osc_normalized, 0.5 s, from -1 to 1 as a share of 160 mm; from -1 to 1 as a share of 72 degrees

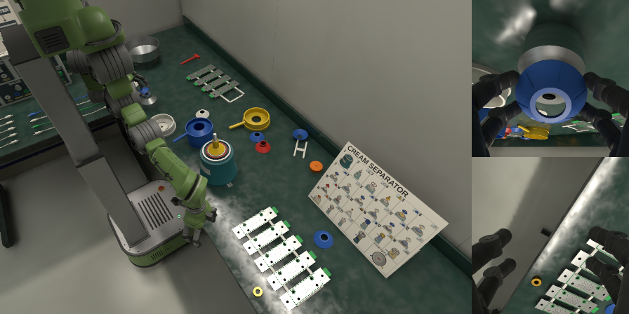R 96 -642 987, 0 0 -100, 86 51 0, 79, tips 19 -47 147, 18 48 147, -18 48 147, -18 -48 147. L 266 311 872, 36 -39 -85, 66 75 -6, 63, tips 18 40 146, 18 -39 144, -18 -38 144, -18 39 145. Base. Camera -53 -1101 1919, 35 54 -77, 83 -56 -2

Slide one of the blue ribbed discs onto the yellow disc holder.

[0.000, 0.000, 0.000, 0.000, 0.000, 0.000, -0.25, 0.000, 0.000, 0.000, 0.000, 0.000, 0.000, 0.000, 0.000, 0.000, 0.000, 0.000, 0.000, 0.060, -0.062, 0.109, 0.108, 0.085, -0.017, 0.23, 0.000, 0.000, 0.000, 0.000, 0.000, 0.000, 0.000, 0.000, 0.000, 0.000, 0.000, 0.000, 0.000, 0.000, 0.000]
